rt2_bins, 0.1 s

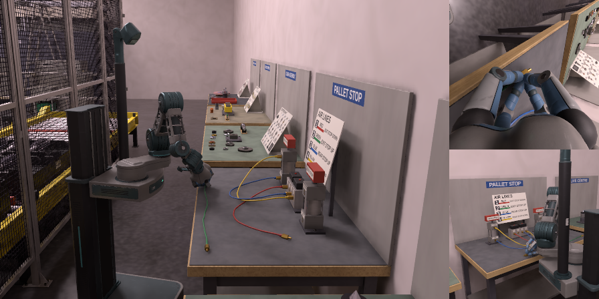R 380 159 28, 2 75 -66, 72 44 54, 6, tips 0 -15 157, 8 0 157, 0 10 158, -9 0 158. Base. Camera 891 -1670 670, -21 95 -24, 97 22 1

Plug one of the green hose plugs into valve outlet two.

0 128 128 128 128 128 128 255 128 126 129 130 128 131 128 130 131 126 128 131 128 128 128
